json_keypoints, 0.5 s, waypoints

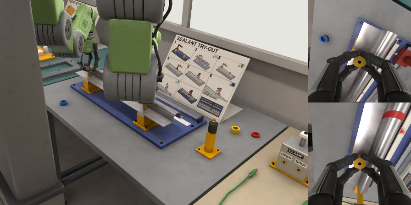R 408 150 130, 0 -1 -100, 94 35 -1, 5, tips 18 -11 145, 18 10 145, -18 10 145, -18 -8 145. L 387 550 128, -1 0 -100, 91 41 -1, 1, tips 19 7 144, 18 -9 145, -18 -9 145, -18 11 145. Base. Camera -244 -629 693, 58 65 -49, 76 -65 5
{"right": {"points": [408.4, 150.6, 249.9, 396.5, 145.4, 130.0, 419.5, 154.0, 129.9], "thumb": [18.5, -10.5, 145.4], "index": [18.4, 10.0, 145.2], "middle": [-18.4, 10.2, 145.0], "ring": [-18.4, -8.2, 145.3]}, "left": {"points": [387.7, 549.7, 247.9, 396.1, 554.1, 127.8, 377.3, 545.5, 127.9], "thumb": [19.1, 7.2, 144.1], "index": [18.4, -9.4, 144.7], "middle": [-18.4, -9.4, 144.7], "ring": [-18.4, 11.3, 145.2]}, "base": [0.0, 0.0, 0.000]}

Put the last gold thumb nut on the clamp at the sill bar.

{"right": {"points": [408.5, 150.9, 252.5, 400.7, 157.5, 132.5, 415.4, 144.0, 132.5], "thumb": [17.8, -2.6, 142.0], "index": [19.4, -2.2, 139.9], "middle": [-17.4, -1.7, 139.7], "ring": [-17.4, 2.5, 140.6]}, "left": {"points": [388.5, 548.2, 249.7, 395.8, 542.5, 129.6, 380.1, 555.0, 129.8], "thumb": [18.1, 1.7, 141.5], "index": [18.4, 1.0, 140.1], "middle": [-18.4, 1.8, 139.7], "ring": [-18.4, -1.1, 140.0]}, "base": [0.0, 0.1, 0.000]}
